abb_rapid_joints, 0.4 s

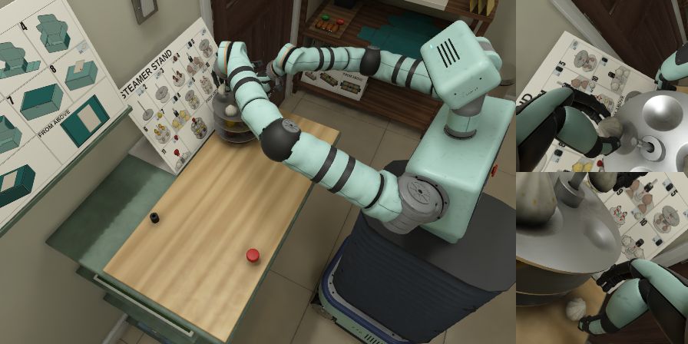R joints 89 27 -50 73 75 -98 80, 663 -9 930, 0 0 -100, 99 13 0, 50, tips 13 8 105, 20 71 105, 5 71 106. L joints 118 46 -94 60 121 -64 34, 711 109 1027, 0 0 -100, -92 38 0, 27, tips 13 -20 104, 21 -59 105, 5 -59 105. Torso joints 167. Base. Camera 126 767 1795, 33 -49 -81, -81 -58 1
T_ROB_R: MoveAbsJ [89.0,27.0,-50.4,73.5,74.7,-98.4,79.6], vmax, fine, tool0;
T_ROB_R: g_MoveTo 49.8;
T_ROB_R: Set_thumb [12.8,8.2,104.5];
T_ROB_R: Set_index [20.2,70.5,105.3];
T_ROB_R: Set_middle [5.3,70.6,105.5];
T_ROB_L: MoveAbsJ [118.0,45.9,-93.7,59.7,120.7,-63.7,34.5], vmax, fine, tool0;
T_ROB_L: g_MoveTo 26.8;
T_ROB_L: Set_thumb [12.6,-19.6,104.2];
T_ROB_L: Set_index [20.7,-59.1,105.2];
T_ROB_L: Set_middle [4.8,-58.9,104.5];
Set_torso [166.8];
Set_base [0.0,0.0,0.0];

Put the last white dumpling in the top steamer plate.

T_ROB_R: MoveAbsJ [89.0,26.9,-50.4,73.4,74.6,-98.5,79.8], vmax, fine, tool0;
T_ROB_R: g_MoveTo 49.7;
T_ROB_R: Set_thumb [13.0,7.9,104.5];
T_ROB_R: Set_index [20.2,70.7,105.3];
T_ROB_R: Set_middle [5.3,70.8,105.5];
T_ROB_L: MoveAbsJ [118.0,46.4,-93.9,60.6,120.2,-63.2,34.8], vmax, fine, tool0;
T_ROB_L: g_MoveTo 12.3;
T_ROB_L: Set_thumb [13.6,-29.2,102.1];
T_ROB_L: Set_index [19.0,-53.5,104.1];
T_ROB_L: Set_middle [4.9,-54.3,103.9];
Set_base [0.2,0.0,0.0];
